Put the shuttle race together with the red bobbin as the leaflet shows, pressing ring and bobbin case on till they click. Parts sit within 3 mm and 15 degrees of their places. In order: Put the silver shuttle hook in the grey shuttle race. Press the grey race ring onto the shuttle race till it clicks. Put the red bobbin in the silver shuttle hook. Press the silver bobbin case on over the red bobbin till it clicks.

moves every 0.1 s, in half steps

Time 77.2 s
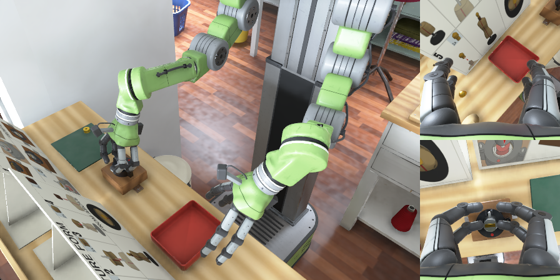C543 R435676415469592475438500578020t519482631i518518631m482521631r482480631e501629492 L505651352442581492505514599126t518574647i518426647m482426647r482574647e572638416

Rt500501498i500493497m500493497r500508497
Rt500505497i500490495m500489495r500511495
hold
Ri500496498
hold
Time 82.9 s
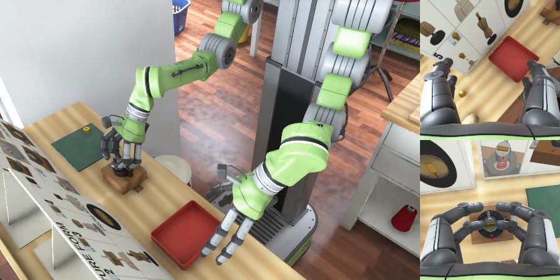C543 R435674415458584465436499577018t519483631i518517631m482518631r482483631e506633499 L505651352442581492505514599126t518574647i518426647m482426647r482574647e572638416

R497506499519500477500r500513492
R498504501515500482500
R502504503509500488500
R502500503505500493500
hold
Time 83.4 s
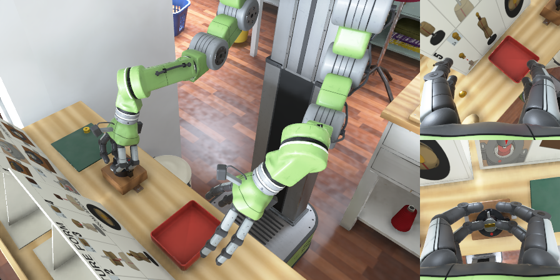C543 R435676415470592476436499577018t519483631i518517631m482517631r482482631e500628492 L505651352442581492505514599126t518574647i518426647m482426647r482574647e572638416

Rm500487492
Rr500514493
hold
hold
hold
R498500501
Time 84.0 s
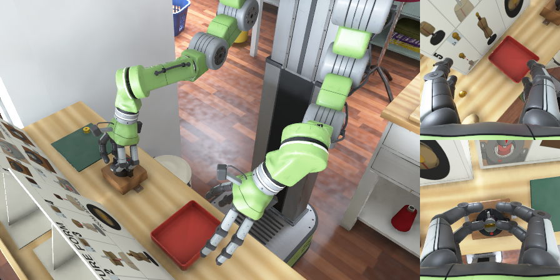C543 R435676415471593476436499577018t519483631i518517631m482517630r482482630e500628492 L505651352442581492505514599126t518574647i518426647m482426647r482574647e572638416

R498502501
R498504501
hold
Rr500514493
hold
Rm500486493
Rt500497500i500503500m500490494r500511493
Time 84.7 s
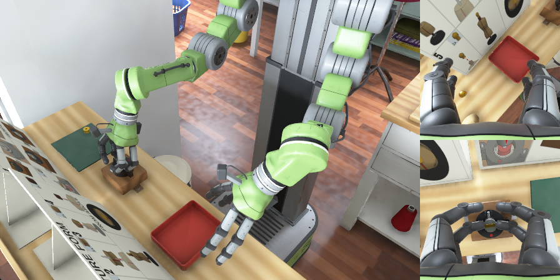C543 R435676415471592476436500577019t519483631i518517631m482518630r482482630e500628491 L505651352442581492505514599126t518574647i518426647m482426647r482574647e572638416

Rt500493500i500508500m500495495r500506494
Ri500507500m500496495r500505495
Rm500497496r500503496
Rm500498497r500502498
Rm500499499r500501499
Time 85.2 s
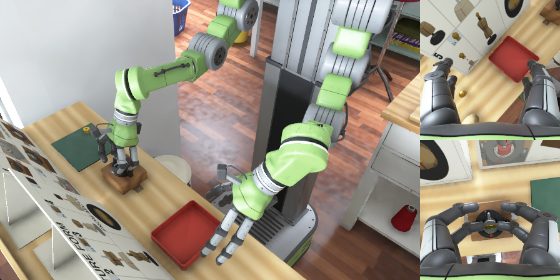C543 R435676415471592476436499577033t519476631i518524631m482519627r482482627e500628491 L505651352442581492505514599126t518574647i518426647m482426647r482574647e572638416

Rm500499500r500500499
Rm500500501r500499501
Rm500501501r500498501
Rm500502501r500497502
Rm500503501r500497502
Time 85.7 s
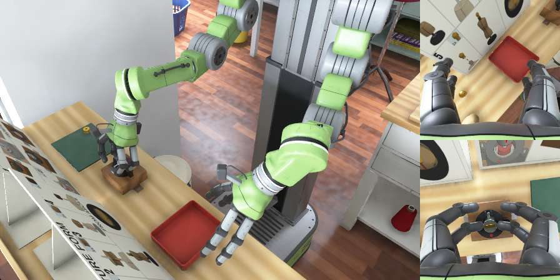C543 R435676415471592476436499577033t519476631i518524631m482521629r482479629e500628491 L505651352442581492505514599126t518574647i518426647m482426647r482574647e572638416

Rm500504502r500496502
hold
hold
R504490502
R508480502
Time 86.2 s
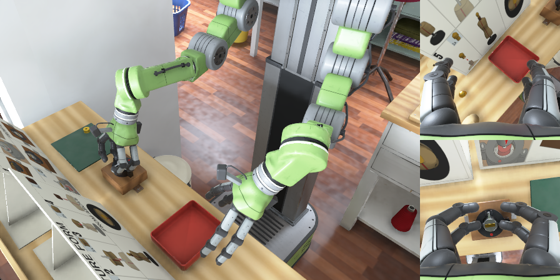C543 R435675415471592476436500577033t519476631i518524631m482524630r482476630e500628491 L505651352442581492505514599126t518574647i518426647m482426647r482574647e572638416

R511480496
R512486489
R515492482
R516498479
R513504486
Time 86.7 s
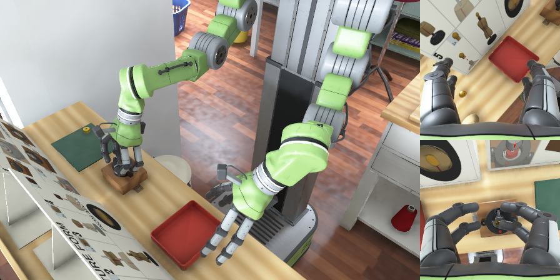C543 R439673411470592476436499577033t519476631i518524631m482524630r482476630e500627490 L505651352442581492505514599126t518574647i518426647m482426647r482574647e572638416

R508508493
R503508501
R500510504
R500510504m500501501
R502510503m500502502
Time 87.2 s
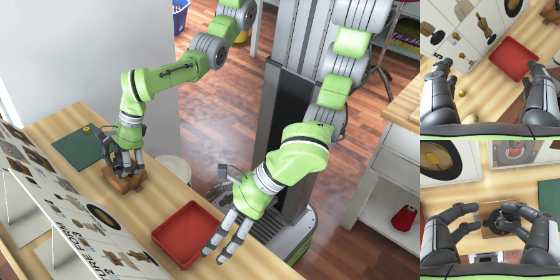C543 R439674410470592476436499577033t519476631i518524631m482523629r482476630e500627489 L505651352442581492505514599126t518574647i518426647m482426647r482574647e572638416

hold
R502506503m500503503
R502500503
R500496507m500503504
R493492516
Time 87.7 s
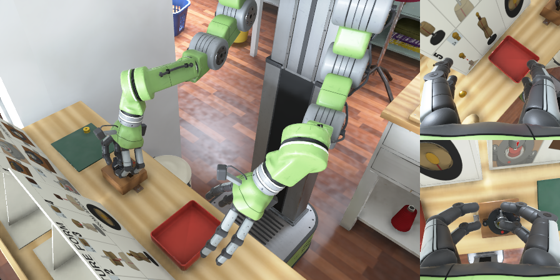C543 R439674411471593476436499576033t519476631i518524631m482524631r482476630e500627489 L505651352442581492505514599126t518574647i518426647m482426647r482574647e572638416

R486492524m500503503
R484500525m500502501
R486506520m500499499
R493510511m500498498
R497512506
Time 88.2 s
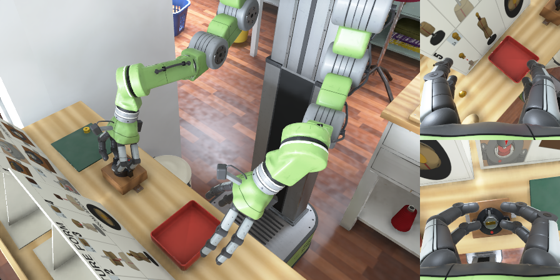C543 R436675415471592476436500576033t519476631i518524631m482525631r482476630e500628492 L505651352442581492505514599126t518574647i518426647m482426647r482574647e572638416

R499512503
R501510502
hold
R501502502
hold
Rr500499501
Rt500502500i500497500m500497500r500502501
Rt500505500i500495500m500495500r500504501
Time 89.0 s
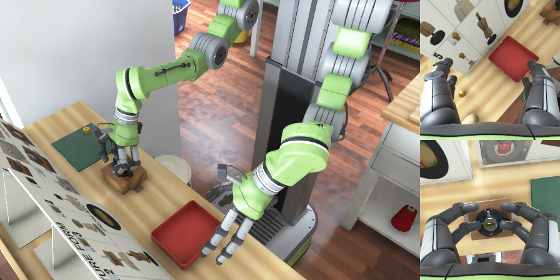C543 R435676415471593476436500576032t519476631i518524631m482524630r482476630e500628492 L505651352442581492505514599126t518574647i518426647m482426647r482574647e572638416

Ri500495500r500505500
Ri500495500m500495500r500505500
Rt500502500r500504500
Rt500502500m500500501r500500501
Rt500499499i500498499m500498499r500502499
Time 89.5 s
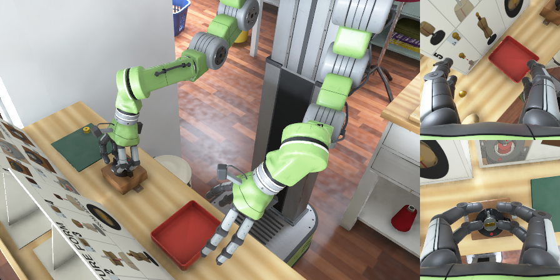C543 R436676415471593476436500577020t519482631i518517631m482520631r482479631e500628492 L505651352442581492505514599126t518574647i518426647m482426647r482574647e572638416

Rt500500498i500495497m500494497r500506497
Rt500503498i500492496m500491496r500510496
Rt500505498i500491496m500489495r500511495
Ri500494497
Ri500497499
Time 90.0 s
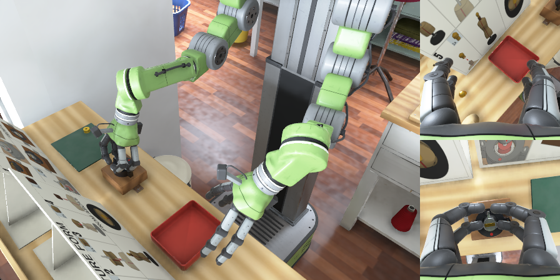C543 R435676415471593476436500577007t519485628i518508626m482520630r482479630e500628492 L505651352442581492505514599126t518574647i518426647m482426647r482574647e572638416

hold
Rt500497503i500509505m500497500r500504500
Rt500497503m500496500
Rr500505500
Rm500495500r500506500
hold
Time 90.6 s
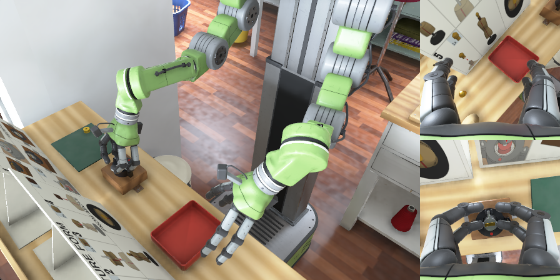C543 R436676415471593476436500577018t519483631i518516631m482520632r482480632e500628492 L505651352442581492505514599126t518574647i518426647m482426647r482574647e572638416

R501502502m500494499r500507499
R500500500m500493498r500507498
R498498501r500508498
Rm500492497r500508497
hold
R501498502m500491496r500509496
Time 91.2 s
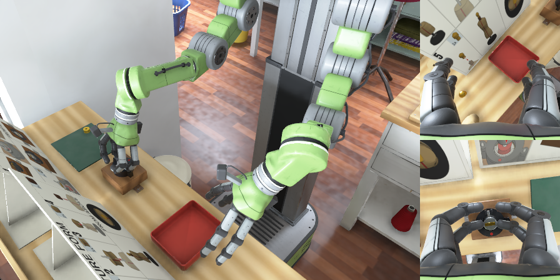C543 R435676415471593476436499577018t519483631i518517631m482520632r482480632e500628492 L505651352442581492505514599126t518574647i518426647m482426647r482574647e572638416

hold
Rm500490495r500510495
hold
Rm500489495
Rm500489494r500511494
Rm500488494
Rm500488493r500512493
Rm500487493
Rr500513493
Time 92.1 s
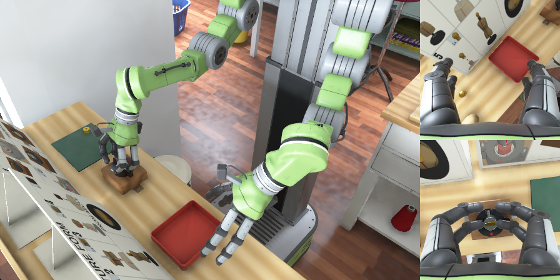C543 R435676415471592476436499577018t519483631i518517631m482520632r482480632e500628492 L505651352442581492505514599126t518574647i518426647m482426647r482574647e572638416

Rm500486492r500513492
Rr500514492
R501496502m500485492
Rm500485491r500515491
hold
Rm500484491
Rm500484490r500516490
Rt500494500i500507500m500490491r500510491
Rt500493500i500508500m500492491r500508491
Rm500493492r500507491
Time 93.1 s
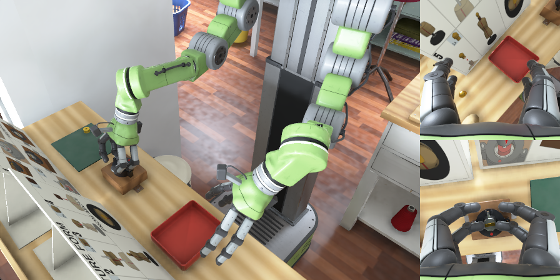C543 R435676415470592476436499577030t519477631i518523631m482518628r482482628e500628492 L505651352442581492505514599126t518574647i518426647m482426647r482574647e572638416

Rm500496495r500504495
R502498503m500497497r500503497
R502498503m500498498r500502498
Rm500500499r500501500
Rm500501501r500500501
Rm500502502r500498502
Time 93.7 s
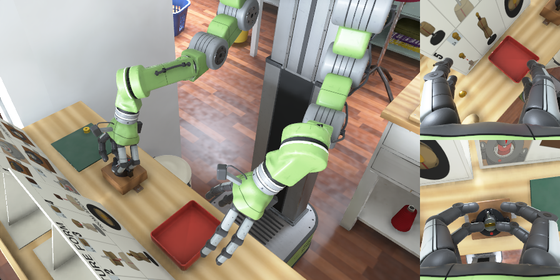C543 R435676415470592476436500577033t519476631i518524631m482518626r482482626e500628492 L505651352442581492505514599126t518574647i518426647m482426647r482574647e572638416

Rm500504503r500496503
Rm500505503r500495503
Rm500504503r500495503
Rm500503502
hold
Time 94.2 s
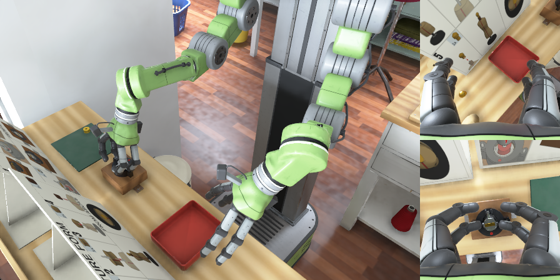C543 R435676415471592476436499577033t519476631i518524631m482524631r482476631e500628492 L505651352442581492505514599126t518574647i518426647m482426647r482574647e572638416

hold
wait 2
R502478503t500495500i500505500m500505500r500495500e499502498 Le499498498
R507456508t500490503i500510504m500511504r500490504
R514438517t500488508i500514510m500515511r500486510
R523432528t500485515i500516515m500516515r500484515
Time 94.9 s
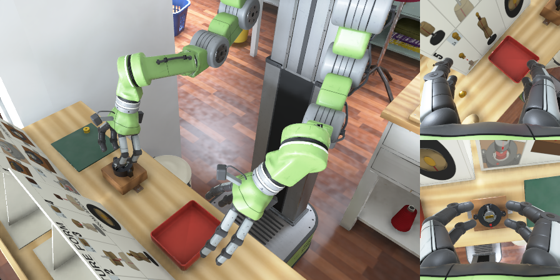C543 R437666417470592476436500577056t519464637i518537638m482537639r482463638e501627493 L504651352442581492506514599126t518574647i518426647m482426647r482574647e572638416

R531434538t500482512i500518511m500518511r500482511
R536444542t500481507i500518506m500517506r500482506
R535458540t500482501i500518501m500517501r500483501
R529470534t500482500i500518500m500517500r500482500
R522482527t500486500i500517499m500517499r500483499
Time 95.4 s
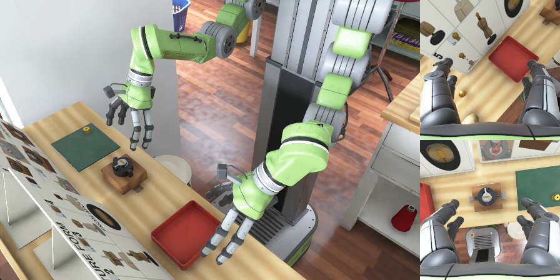C543 R445654427470592475436500577115t519434647i518565647m482565647r482435647e507623500 L505651352442581492505514599126t518574647i518426647m482426647r482574647e572638416

R515488519i500511500r500488500
Rt500494500m500506500
R503498505
hold
hold
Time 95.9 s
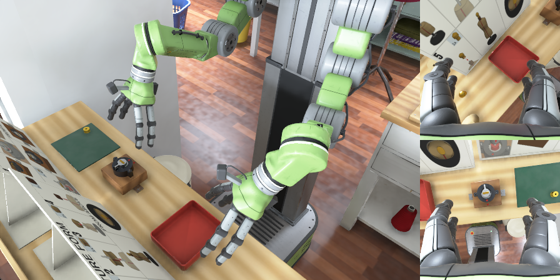C543 R447653429471592476436500577126t519426647i518574647m482574647r482426647e508623502 L505651352442581492505514599126t518574647i518426647m482426647r482574647e572638416

hold
hold
hold
hold
hold
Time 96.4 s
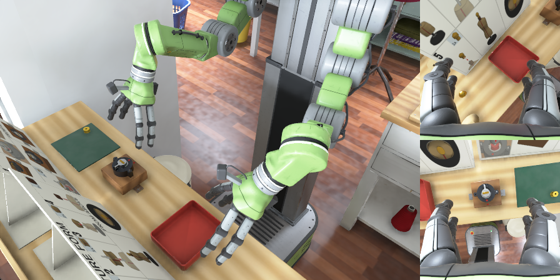C543 R447653429471592476436499577126t519426647i518574647m482574647r482426647e508623502 L505651352442581492505514599126t518574647i518426647m482426647r482574647e572638416

hold
hold
hold
hold
hold
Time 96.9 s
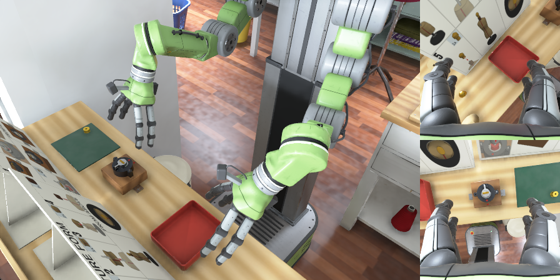C543 R447653429471592476436499577126t519426647i518574647m482574647r482426647e508623502 L505651352442581492505514599126t518574647i518426647m482426647r482574647e572638416

done
